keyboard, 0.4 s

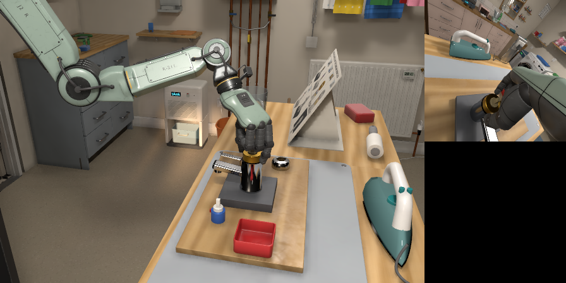R 103 459 927, 1 100 1, 60 0 -80, 37, tips 20 17 148, 20 95 150, 8 52 89, -13 48 80. Base. Camera 607, 0 42 91, 100 0 0

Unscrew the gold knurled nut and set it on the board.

> f1 w1 e35 x1
